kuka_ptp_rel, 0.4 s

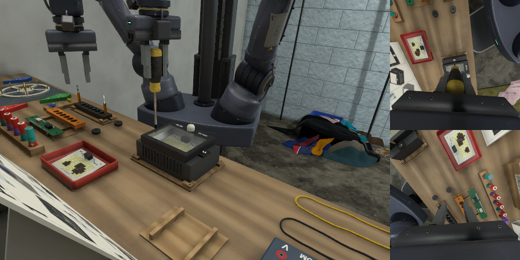R joints 26 16 44 96 -31 81 -22, 425 -228 971, 0 0 -100, 72 -69 0, 39. L joints -18 32 30 78 -29 90 -75, 430 6 1018, 0 0 -100, -82 58 0, 29. Torso joints 404. Base. Camera 978 285 1163, -86 -27 -43, -32 94 5

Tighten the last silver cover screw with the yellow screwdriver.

L: PTP_REL {A1 -6.13, A2 -1.31, A3 -9.59, A4 -0.08, A5 4.62, A6 -1.61, A7 44.74}
L: GRIP(0.1)
